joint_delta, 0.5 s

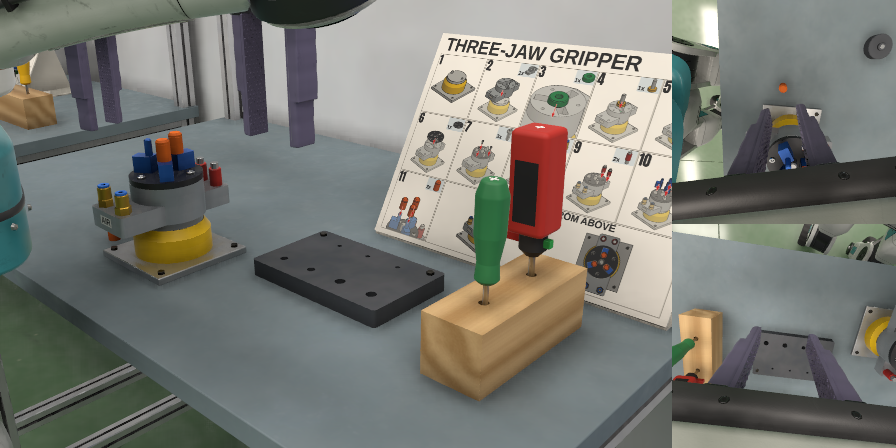R joints 102 49 -79 119 108 -104 59, 365 -192 230, 0 0 -100, -24 97 0, 60. L joints 103 51 -83 139 108 -96 28, 277 179 181, 0 3 -100, 88 48 1, 33. Torso joints 386. Base. Camera 53 -853 414, 46 81 -37, 86 -50 -3

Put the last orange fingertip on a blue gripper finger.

L439525439529395538642500 B500500500
